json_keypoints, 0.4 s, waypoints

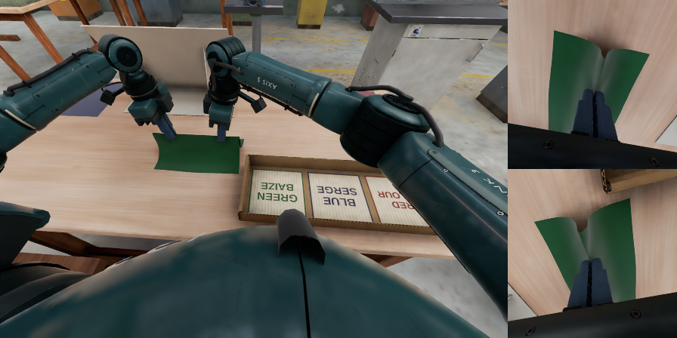R 483 171 78, -2 18 -98, -99 -10 0, 2. L 468 317 77, 1 -14 -99, 99 10 -1, 2. Base. Head 10 52. Camera 103 13 443, 61 11 -79, 17 -98 0
{"right": {"points": [485.6, 150.2, 196.3, 494.0, 172.4, 78.1, 471.9, 170.2, 78.2]}, "left": {"points": [467.5, 333.7, 196.1, 479.5, 317.7, 77.3, 457.3, 315.4, 77.4]}, "base": [0.0, 0.0, 0.000], "head": [0.175, 0.907]}

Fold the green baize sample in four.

{"right": {"points": [489.4, 151.3, 224.3, 499.1, 173.3, 106.1, 474.7, 170.7, 106.2]}, "left": {"points": [472.8, 333.9, 226.2, 486.6, 318.9, 107.3, 462.1, 316.3, 107.4]}, "base": [0.0, 0.1, 0.000], "head": [0.173, 0.907]}
